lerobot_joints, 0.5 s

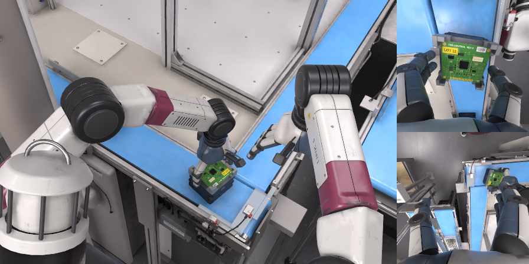R joints 152 26 51 77 139 97 126, 530 -205 371, 0 0 -100, 0 100 0, 126, tips 0 -75 145, 23 74 147, 0 74 147, -23 74 147. L joints 134 -15 24 73 -12 -54 24, 591 -7 81, 2 -2 -100, -99 16 -2, 101, tips 0 60 145, 23 -59 147, 0 -59 147, -23 -99 133. Torso joints 205. Camera 22 -271 1088, 52 29 -80, 55 -83 6
{"right_j1.pos": 152.4, "right_j2.pos": 26.3, "right_j3.pos": 51.5, "right_j4.pos": 76.7, "right_j5.pos": 138.5, "right_j6.pos": 97.0, "right_j7.pos": 125.7, "right_grip.pos": 100, "right_thumb_x.pos": 0.0, "right_thumb_y.pos": -75.3, "right_thumb_z.pos": 145.1, "right_index_x.pos": 23.0, "right_index_y.pos": 73.6, "right_index_z.pos": 146.7, "right_middle_x.pos": 0.0, "right_middle_y.pos": 73.6, "right_middle_z.pos": 146.7, "right_ring_x.pos": -23.0, "right_ring_y.pos": 73.6, "right_ring_z.pos": 146.7, "left_j1.pos": 134.3, "left_j2.pos": -14.5, "left_j3.pos": 23.8, "left_j4.pos": 73.3, "left_j5.pos": -11.7, "left_j6.pos": -53.6, "left_j7.pos": 23.7, "left_grip.pos": 80, "left_thumb_x.pos": 0.0, "left_thumb_y.pos": 60.0, "left_thumb_z.pos": 145.1, "left_index_x.pos": 23.0, "left_index_y.pos": -58.7, "left_index_z.pos": 146.8, "left_middle_x.pos": 0.0, "left_middle_y.pos": -58.8, "left_middle_z.pos": 146.8, "left_ring_x.pos": -23.0, "left_ring_y.pos": -98.6, "left_ring_z.pos": 132.7, "t1.pos": 204.9}

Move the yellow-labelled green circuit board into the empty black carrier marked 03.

{"right_j1.pos": 152.5, "right_j2.pos": 26.3, "right_j3.pos": 51.5, "right_j4.pos": 76.8, "right_j5.pos": 138.5, "right_j6.pos": 97.0, "right_j7.pos": 125.8, "right_grip.pos": 100, "right_thumb_x.pos": 0.0, "right_thumb_y.pos": -75.3, "right_thumb_z.pos": 145.1, "right_index_x.pos": 23.0, "right_index_y.pos": 73.6, "right_index_z.pos": 146.8, "right_middle_x.pos": 0.0, "right_middle_y.pos": 73.6, "right_middle_z.pos": 146.8, "right_ring_x.pos": -23.0, "right_ring_y.pos": 73.6, "right_ring_z.pos": 146.8, "left_j1.pos": 135.9, "left_j2.pos": -14.1, "left_j3.pos": 24.3, "left_j4.pos": 72.5, "left_j5.pos": -11.3, "left_j6.pos": -56.0, "left_j7.pos": 23.3, "left_grip.pos": 81, "left_thumb_x.pos": 0.0, "left_thumb_y.pos": 61.2, "left_thumb_z.pos": 144.9, "left_index_x.pos": 23.0, "left_index_y.pos": -59.2, "left_index_z.pos": 147.1, "left_middle_x.pos": 0.0, "left_middle_y.pos": -59.2, "left_middle_z.pos": 146.8, "left_ring_x.pos": -23.0, "left_ring_y.pos": -102.4, "left_ring_z.pos": 129.6, "t1.pos": 204.9}
